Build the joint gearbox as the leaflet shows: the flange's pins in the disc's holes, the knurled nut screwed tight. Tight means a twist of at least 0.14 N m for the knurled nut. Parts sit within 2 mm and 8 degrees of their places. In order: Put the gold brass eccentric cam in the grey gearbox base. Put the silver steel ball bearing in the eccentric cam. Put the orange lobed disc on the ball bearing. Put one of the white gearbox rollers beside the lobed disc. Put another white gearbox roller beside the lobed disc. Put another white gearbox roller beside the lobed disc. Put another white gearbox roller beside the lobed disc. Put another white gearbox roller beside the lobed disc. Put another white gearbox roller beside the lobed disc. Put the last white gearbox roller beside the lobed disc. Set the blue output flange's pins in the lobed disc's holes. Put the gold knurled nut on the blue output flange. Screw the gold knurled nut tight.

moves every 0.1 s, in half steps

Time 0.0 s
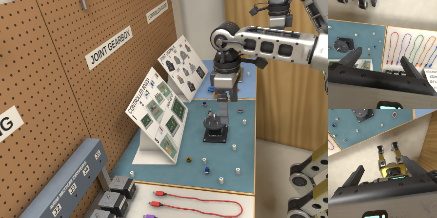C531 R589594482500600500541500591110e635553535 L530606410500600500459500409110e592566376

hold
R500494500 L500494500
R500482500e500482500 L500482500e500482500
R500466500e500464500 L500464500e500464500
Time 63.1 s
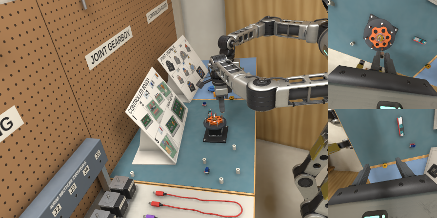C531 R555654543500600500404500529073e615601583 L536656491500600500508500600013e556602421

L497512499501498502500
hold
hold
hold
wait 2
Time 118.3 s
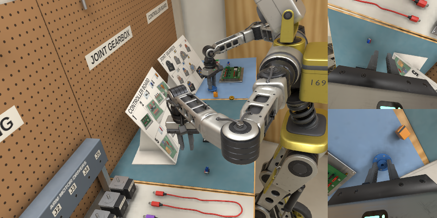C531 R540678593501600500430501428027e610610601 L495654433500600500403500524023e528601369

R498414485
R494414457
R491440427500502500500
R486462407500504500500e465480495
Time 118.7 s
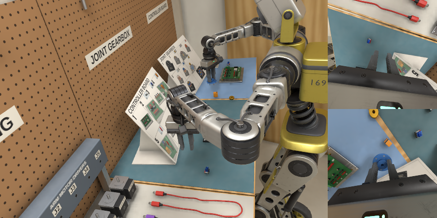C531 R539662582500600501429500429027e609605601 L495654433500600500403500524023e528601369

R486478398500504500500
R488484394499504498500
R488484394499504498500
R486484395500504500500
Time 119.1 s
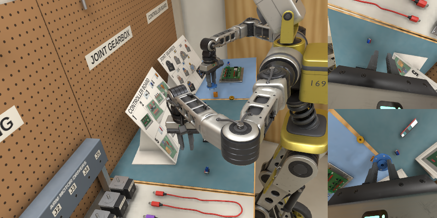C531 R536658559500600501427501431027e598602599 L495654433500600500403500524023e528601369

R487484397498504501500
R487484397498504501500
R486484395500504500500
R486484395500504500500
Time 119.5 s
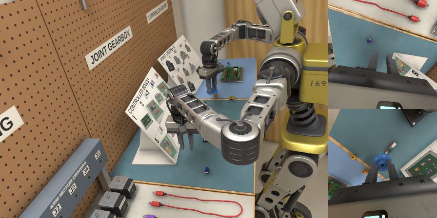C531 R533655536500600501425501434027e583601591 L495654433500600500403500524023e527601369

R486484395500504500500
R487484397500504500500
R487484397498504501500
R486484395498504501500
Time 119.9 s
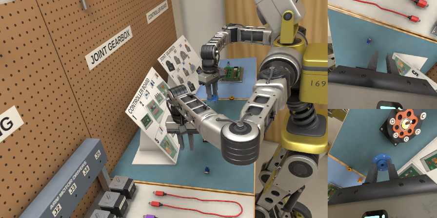C531 R531651513500600501423500436027e567600578 L495654433500600500403500524023e527601369

R486484395500504500500
R487484397500504500500
R488488401498504501500
R491510424
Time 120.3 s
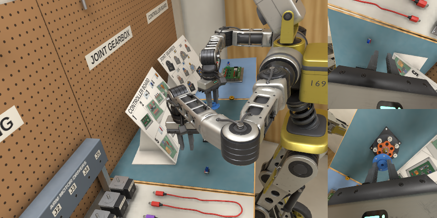C531 R528648494500600501421501438027e555597560 L495654433500600500403500524023e527601369

R494530453
R497526479
hold
hold
hold
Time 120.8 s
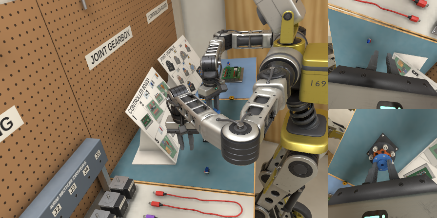C531 R527653487500600500421500439027e553599554 L495654433500600500403500524023e528601369

hold
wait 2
R501506502500502500500
R501510502
R501514502
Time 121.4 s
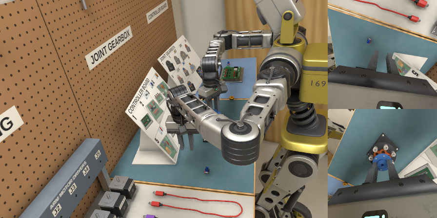C531 R528654487500600500421500439027e553600555 L495654433500600500403500524023e528601369

R498516501
R500520500499500498500
R500524500
R500520500
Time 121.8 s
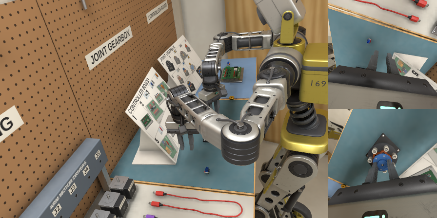C531 R528659487501600500421501439027e553602555 L495654433500600500403500524023e528601369

R500514500
R500512500
R500510500
R500506500
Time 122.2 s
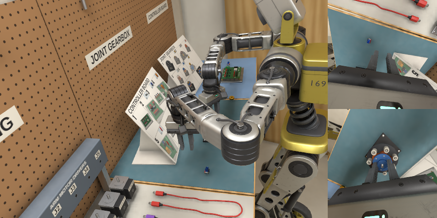C531 R528661487501600500421500439027e553604555 L495654433500600500403500524023e528601369

hold
hold
R500502500500500500513
hold
hold
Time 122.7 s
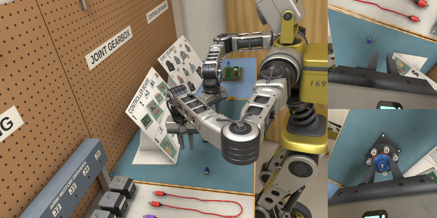C531 R527661487500600500421500439040e553604555 L495654433500600500403500524023e528601369

hold
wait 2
R502454503
R504412511
R516414537500492500500
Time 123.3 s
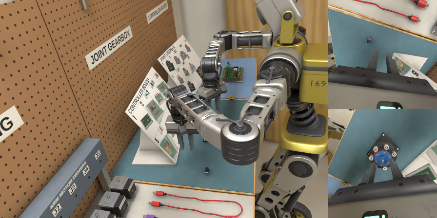C531 R528655488500600500421500439040e554599556 L495654433500600500403500524023e527601369

R529444564502482499500
R539482584502476499500
R543512593500474500500
R545528596500474500500
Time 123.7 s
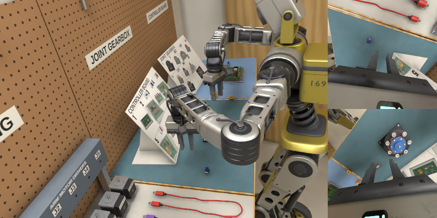C531 R536646505500600500431500427040e562597572 L495654433500600500403500524023e528601369

R544532597500474500500
R543532595501474497500
R544532594501474497500
R544532594500474500500
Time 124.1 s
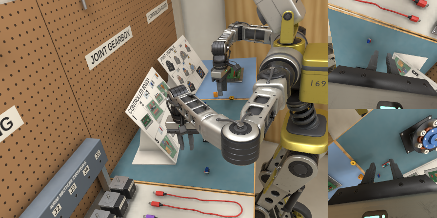C531 R544652524500600500445500417040e580602589 L495654433500600500403500524023e528601369

R544532594500474500500e601508556
R543532595502474499500
R543532595502474499500
R543536593500474500500
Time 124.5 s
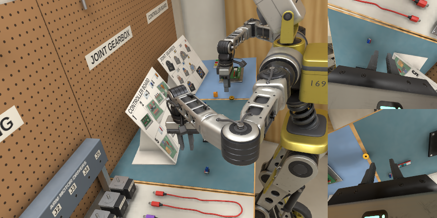C531 R555660547500600500465500406040e603604600 L495654433500600500403500524023e528601369

R539544584500476500500
R525560552500486500500
R509568520
R500546504
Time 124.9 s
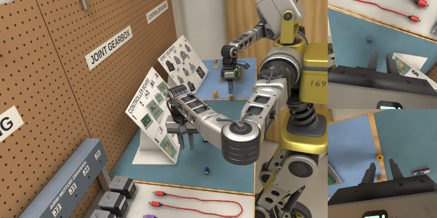C531 R560673559500600500475500403040e617609602 L495654433500600500403500524023e528601369

R500516500
hold
hold
hold
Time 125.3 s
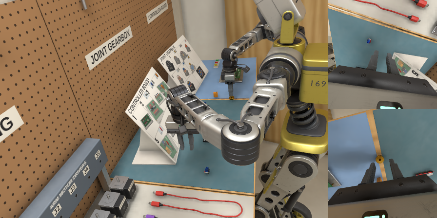C531 R560675559500600500475500403040e617610602 L495654433500600500403500524023e528601369

R501516506
R504532511500498500500
R506536510
R502532503e499506498
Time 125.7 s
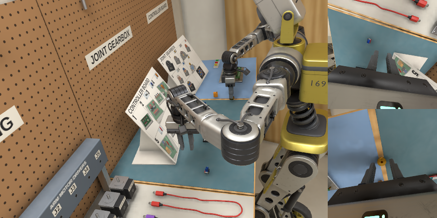C531 R561680561500600500476500403040e619612602 L495654433500600500403500524023e528601369

R501522502
R500512500
hold
hold
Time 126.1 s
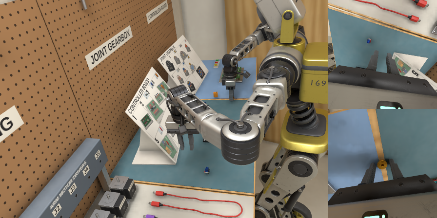C531 R561683561500600500476500403040e618612602 L495654433500600500403500524023e528601369

R500500500500500500460
hold
hold
hold
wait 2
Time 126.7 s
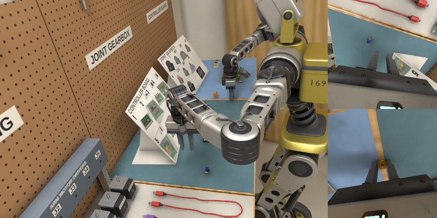C531 R561683561500600500476500403026e618612602 L495654433500600500403500524023e528601369

R498456497
R495414491
R488406475500494500500
R478420453502486499500
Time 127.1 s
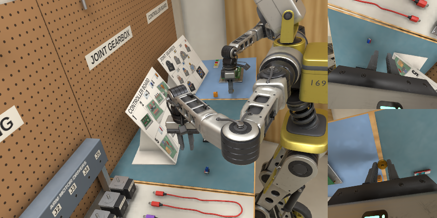C531 R560669558500600500477500403026e617608602 L495654433500600500403500524023e528601369

R468444431502478499500e415478488
R461464416500472500500e401484480
R459478411500472500500e396490471
R458482409500472500500
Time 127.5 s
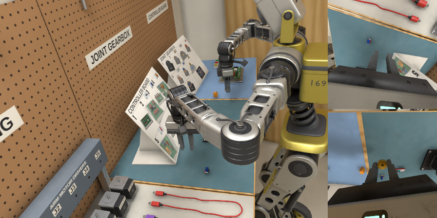C531 R552660541500600501496501400026e596604598 L495654433500600500403500524023e528601369

R457484407498472501500
R457484407498472501500
R458484409500472500500
R458484409500472500500
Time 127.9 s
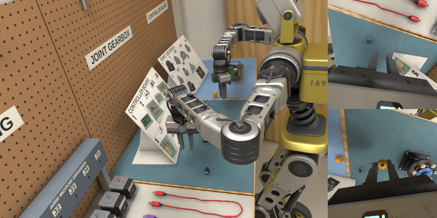C531 R544657524500600501515501401026e575603585 L495654433500600500403500524023e527601369

R458484409498472501500
R458484409498472501500
R458484409498472501500
R459486411498472501500
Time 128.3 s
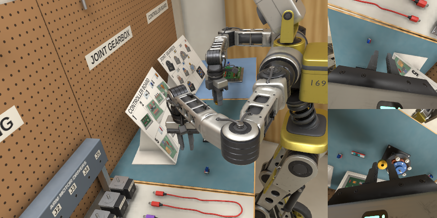C531 R534653501500600501538500408026e560601568 L495654433500600500403500524023e527601369

R463498420498476501500
R471510436501480502500
R483510466501488502500
R494504490
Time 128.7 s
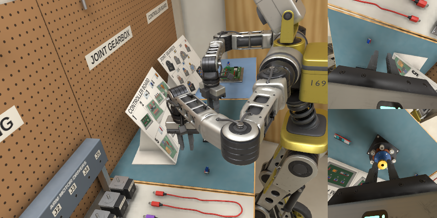C531 R528654487500600501552501414026e553601554 L495654433500600500403500524023e528601369

hold
hold
hold
hold
hold
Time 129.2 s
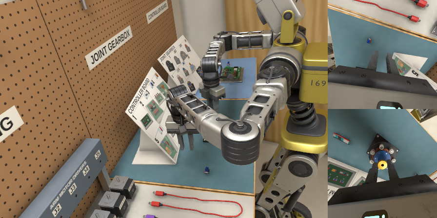C531 R527654487500600501551501414026e553601554 L495654433500600500403500524023e528601369

R500500500500456500500
R500500500499414498500
R500500500499398498500
R500498500500396500500
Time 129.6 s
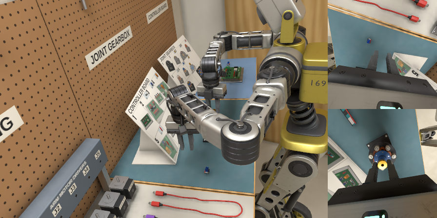C531 R527654487500600500591500459026e553601555 L495654433500600500403500524023e528601369

R500498500500396500500
R500500500500404500500
R500500500500440500500
R500500500500478500500
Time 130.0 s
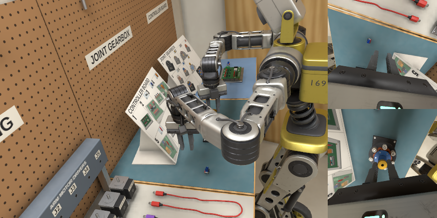C531 R527654487500600500599500513026e553601555 L495654433500600500403500524023e528601369

hold
hold
hold
R501500502500514500500
R501502502500528500500
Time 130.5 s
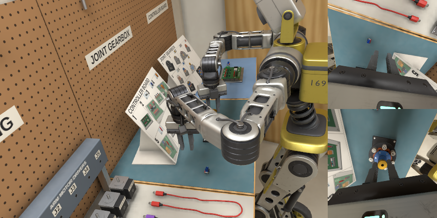C531 R527654487500600500600500507026e553601555 L495654433500600500403500524023e528601369

R500502500500534500500
R500502500500536500500
R500500500500536500500
R500500500500534500500
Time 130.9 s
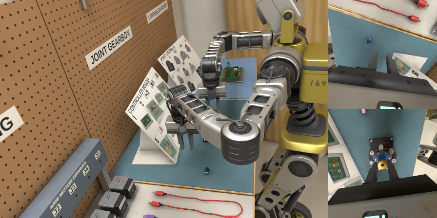C531 R527654487500600500599500484026e553601555 L495654433500600500403500524023e528601369

R500500500500534500500
R500502500500534500500
R500502500500534500500
R500502500500534500500
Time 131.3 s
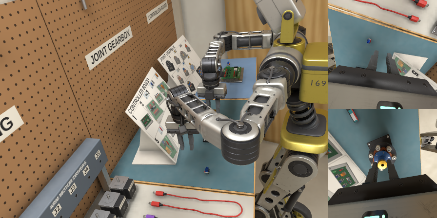C531 R527655487500600500591500459026e553601555 L495654433500600500403500524023e528601369

R500502500500534500500
R500500500500534500500
R500500500500534500500
R500500500500534500500
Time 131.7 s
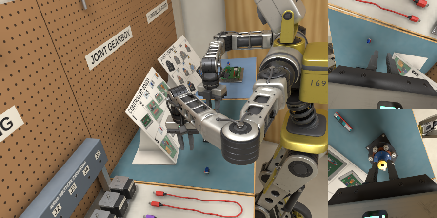C531 R527655487500600500575500434026e553601555 L495654433500600500403500524023e528601369

R501502502500534500500
R501502502500534500500
R500502500500534500500
R500502500500532500500
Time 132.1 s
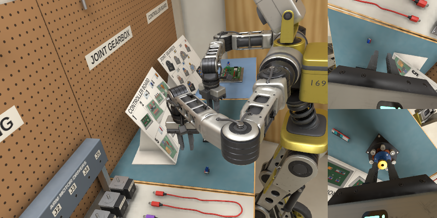C531 R528655488500600500556500417026e553602555 L495654433500600500403500524023e528601369

R500504500500518500500
R500510500500506500500
R500514500
R499514503
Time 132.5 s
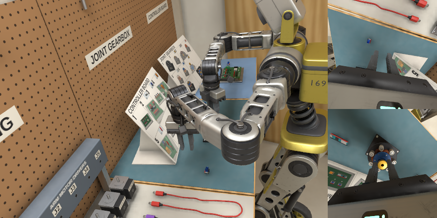C531 R528657487500600500551500414027e553603555 L495654433500600500403500524023e528601369

hold
hold
hold
R501504502500540500500
R501504502500580500500
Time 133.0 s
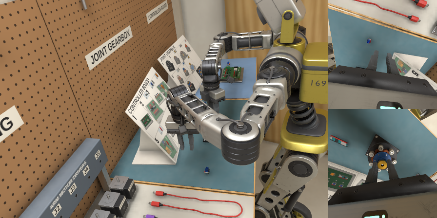C531 R528657487500600499541499409026e553603555 L495654433500600500403500524023e528601369

R501504502502596499500
R501504502502598499500
R501504502500598500500
R501504502500598500500
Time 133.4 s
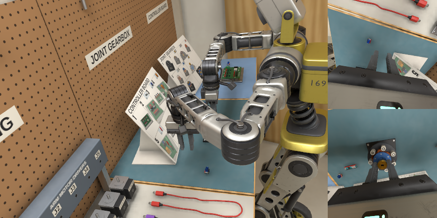C531 R528657487500600499470499405026e553603555 L495654433500600500403500524023e528601369

R501504502502598499500
R501504502502598499500
R501504502500598500500
R501504502500598500500
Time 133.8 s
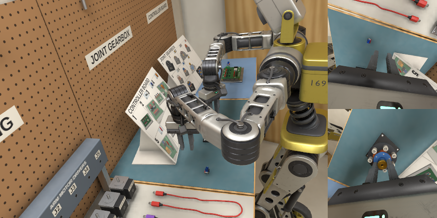C531 R528657487500600500419499441026e553603555 L495654433500600500403500524023e528601369

R501504502500598500500
R501504502500590500500
R501504502499556498500e501510502
R501504502500522500500
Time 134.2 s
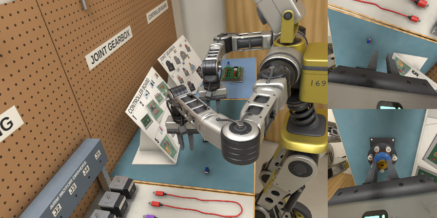C531 R528657487500600500400500506026e553604555 L495654433500600500403500524023e528601369

hold
R501504502502500499500
hold
R501504502500500500510
